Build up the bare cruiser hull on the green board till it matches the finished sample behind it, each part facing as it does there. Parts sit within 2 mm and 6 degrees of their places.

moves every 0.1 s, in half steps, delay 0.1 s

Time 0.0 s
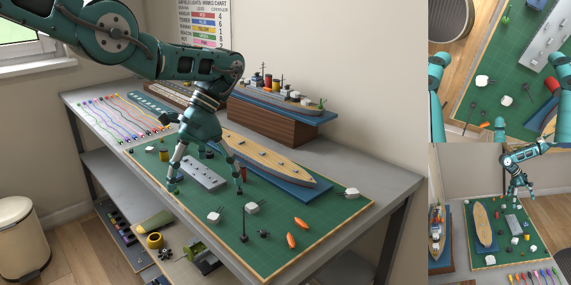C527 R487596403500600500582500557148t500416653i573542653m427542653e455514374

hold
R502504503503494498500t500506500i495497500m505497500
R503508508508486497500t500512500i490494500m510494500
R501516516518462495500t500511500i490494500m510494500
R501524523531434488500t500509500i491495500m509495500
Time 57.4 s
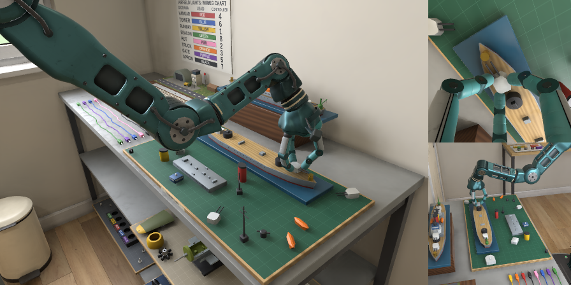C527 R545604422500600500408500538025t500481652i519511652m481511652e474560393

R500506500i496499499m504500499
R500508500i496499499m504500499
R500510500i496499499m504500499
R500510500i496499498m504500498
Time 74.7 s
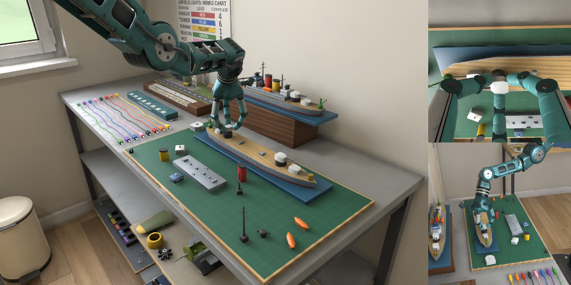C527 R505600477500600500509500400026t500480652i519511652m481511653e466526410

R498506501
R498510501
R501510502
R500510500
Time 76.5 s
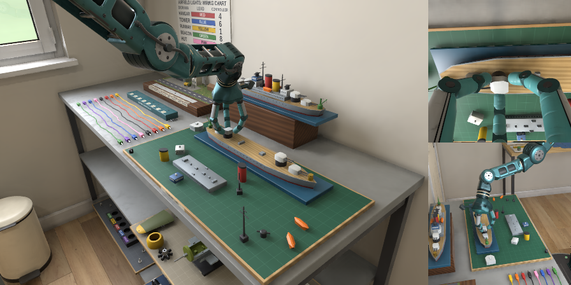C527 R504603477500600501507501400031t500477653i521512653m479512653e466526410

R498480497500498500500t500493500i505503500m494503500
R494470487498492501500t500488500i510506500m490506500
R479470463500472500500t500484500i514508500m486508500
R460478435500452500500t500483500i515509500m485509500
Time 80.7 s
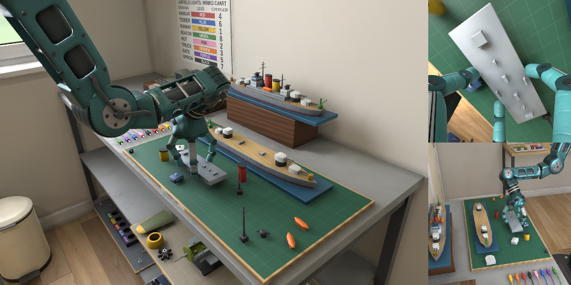C527 R479608435500600500591500460070t500459652i543525652m466520651e447547382

R559468540518458470500
R588458563525434456500
R602442580529416446500
R595428588525408444500
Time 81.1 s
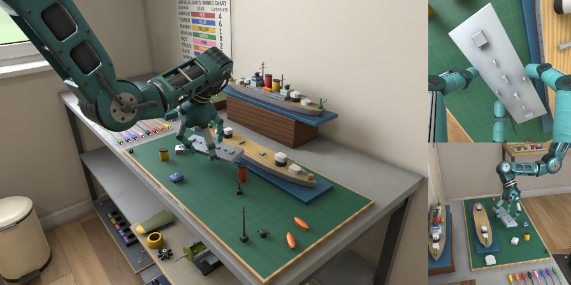C527 R491600443519597515598483487070t500459652i543525652m466520651e451545386

R578420585519404446500
R562414579510402447500
R548414569505400451500
R534418557497400453500
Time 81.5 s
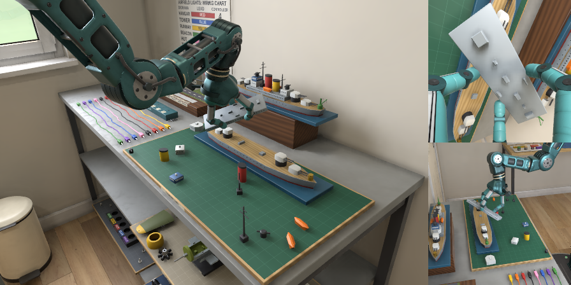C527 R510583462532582548571446545070t500459652i543525652m466519651e459538395

R526422545489402456500
R519424531481404462500
R516426516475406464500
R513428498467410467500
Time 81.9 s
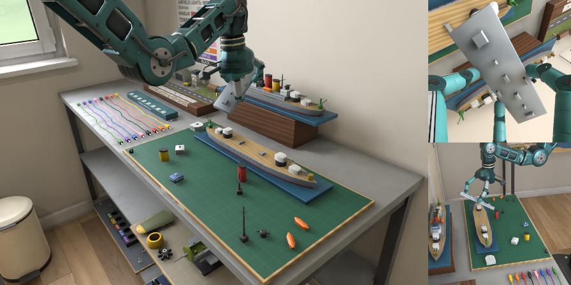C527 R516566472516578561503438578070t500459652i543525652m467519651e465530404

R514430485461414471500
R517428471454418476500
R519424458450420476500
R520422448446428481500
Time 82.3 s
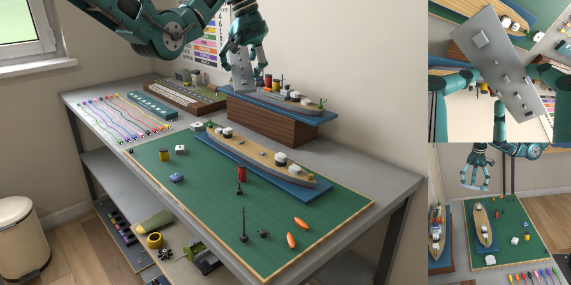C527 R519550469499591541440467573070t500460652i543525652m467519651e470520413

R520426445447440486500
R515460458460458491500
R509502474475476495500
R504530488489490498500
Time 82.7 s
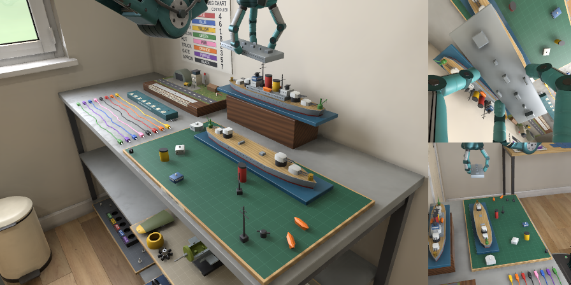C527 R523537458499600506411496546070t500460652i544525652m467519651e472512418

R499538496
R499526498500500500500
R500508500
hold
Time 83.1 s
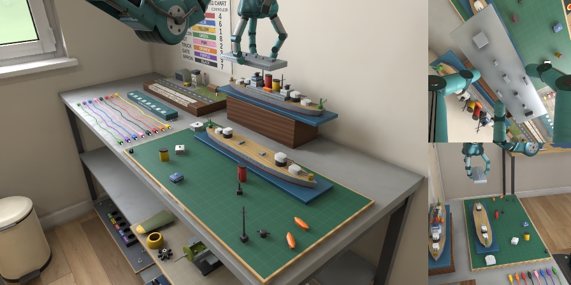C527 R523543456499600500409499542070t500460652i544525652m467519651e471515417

hold
R500500500
R500508500e500508500
R499518498e500518500
R499528498e500530500
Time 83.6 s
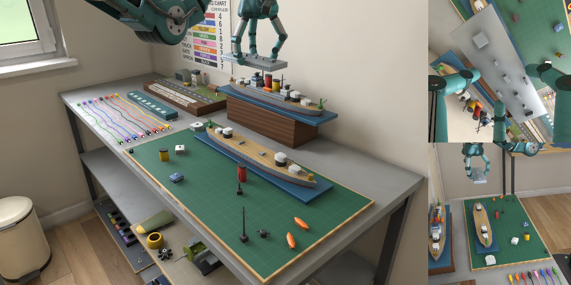C527 R524544456500600501409499542069t500460652i544525652m467519651e471516417

R500536500e501536502
R500544500e500542500
R500550500e499544498
R500548500e499542498
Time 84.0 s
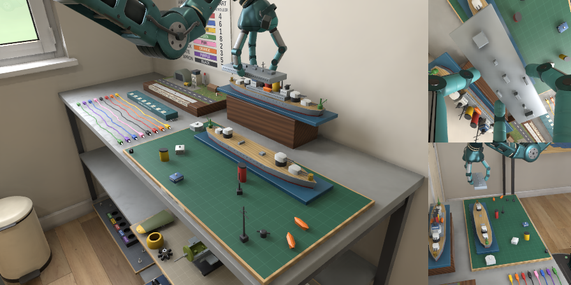C527 R524552456500600500409499542069t500460652i544525652m467519651e471524417

R500540500e500540500
R500538500e501540502
R499538498e501542502
R499540498e500542500
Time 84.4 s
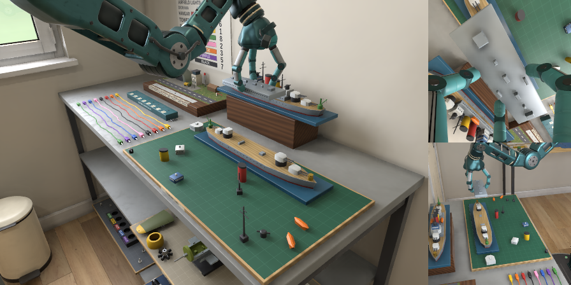C527 R524562456500600500409499542069t500460652i544525652m467519651e471533417

R500540500e500540500
R500540500e500540500
R500538500e501540502
R500540500e500542500
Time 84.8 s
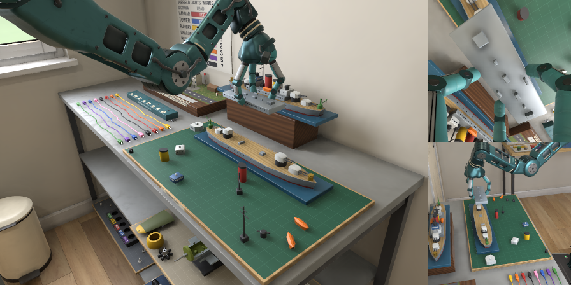C527 R524571456500600500409499542069t500460652i544525652m467519651e471542417

R500542500e500542500
R500540500e500540500
R500540500e500540500
R499540498e500540500
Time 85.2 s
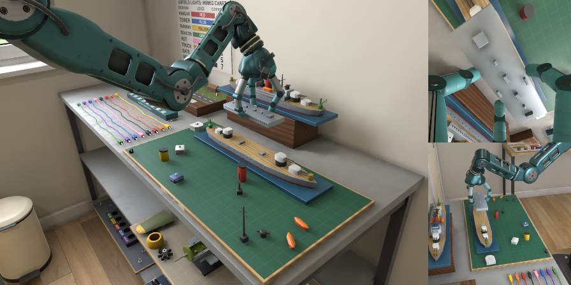C527 R524580456500600500409499542069t500460652i544525652m467519651e471551417

R499538498e500538500
R500536500e500538500
R500536500e501538502
R500538500e501540502
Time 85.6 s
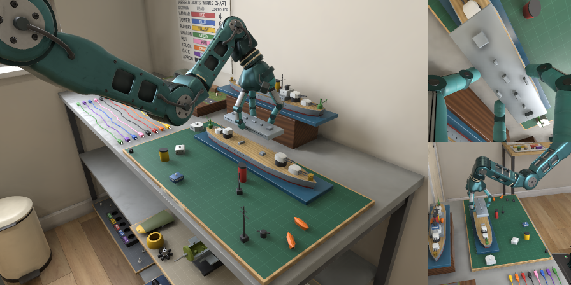C527 R523589456500600500409499542069t500460652i544525652m467519651e471559417

R500540500e501540502
R500540500e500540500
R500538500e500540500
R499534498e501538502
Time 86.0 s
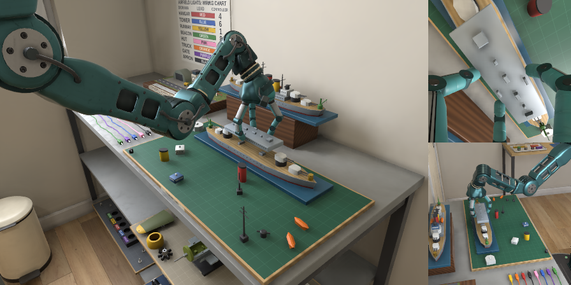C527 R524597456500600500409499542069t500460652i544525652m467519651e471568417

R499524498e502534503
R500514500e502520503
hold
hold
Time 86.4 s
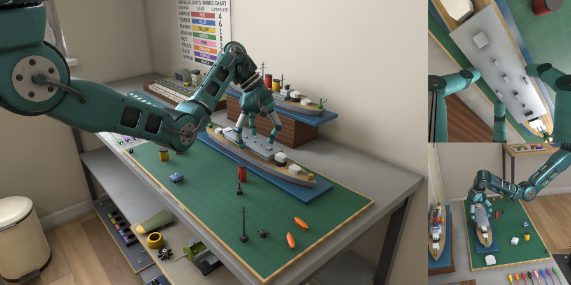C527 R523603456499600500409499542069t500460652i544525652m467519651e471575417

hold
hold
hold
R500504500498498501500
R497504499
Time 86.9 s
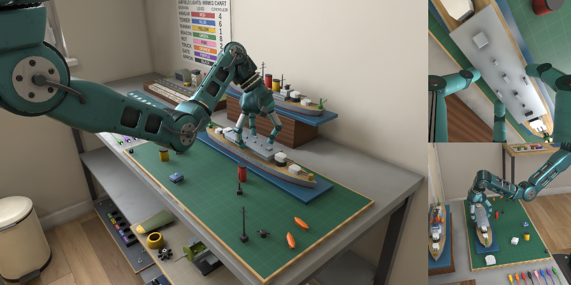C527 R523603456500600500409499542069t500460652i544525652m467519651e471575417

R497502499
R498500501499500498500
R500500500
hold
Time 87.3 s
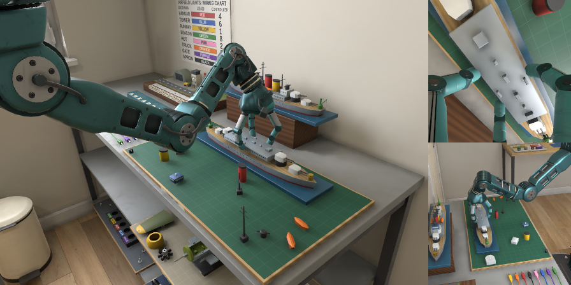C527 R523604456500600499409500541069t500460652i544525652m467519651e471575417

hold
R503502501
R503504501499500503500
R501506502
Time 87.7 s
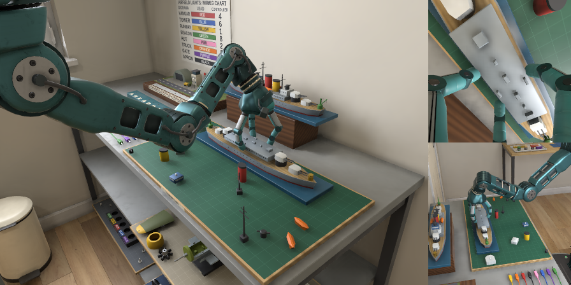C527 R524604456500600499409500541069t500460652i544525652m467519651e471575417

R500506500
R500508500
R500510500m507496499
hold
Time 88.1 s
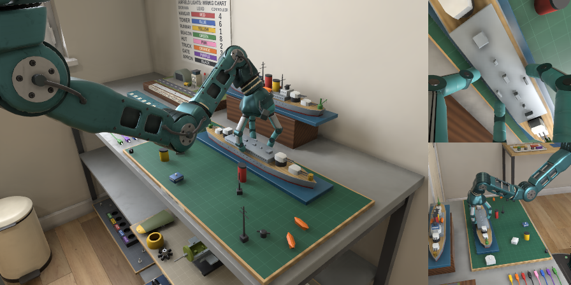C527 R524606456499600499409499541069t500460652i544525652m467519651e471575417

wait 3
R500500500t500499500i492495499m501500500
Rt500489501i501500500m490506501
Rt500482501i506504500m483510501
Rt500483500i507504500m483510500
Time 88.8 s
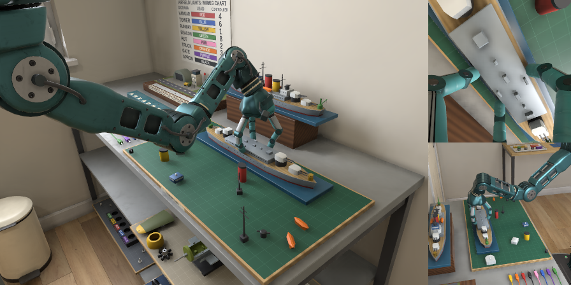C527 R524606456499600499409499541073t500457652i544526652m465520652e471575417

R500498500t500491500i506504500
R500496500i503502500m496502500
R502492499
R502480496501500497500
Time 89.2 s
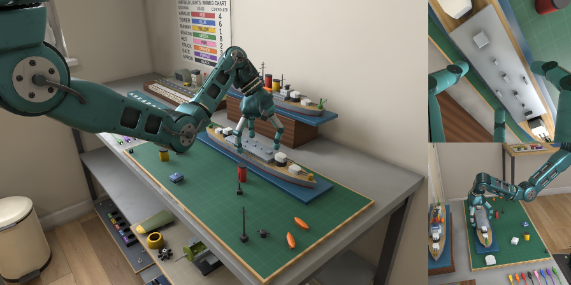C527 R524606456499600499409499541102t500441652i551529652m449530652e471575417

R502466489502500496500
R507456461505502494500
R513454428509504492500t500504500i498499500m502499500
R520470399506504491500t500509500i493496500m507496500
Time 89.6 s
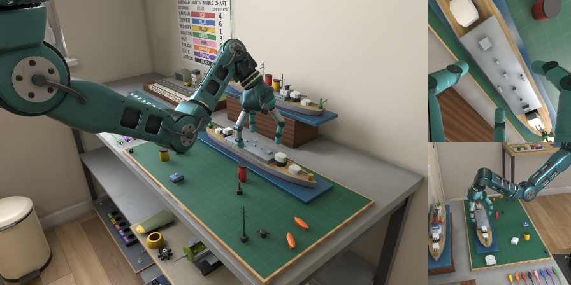C527 R525599453502600501409501542102t500441652i551530652m449530653e471576416

R525488378504504492500t500512500i490494500m510494500
R528498369503506493500t500510500i490494500m510494500
R528500369499506496500t500510500i490494500m510494500
R528500369496504498500t500511500i490494500m510494500
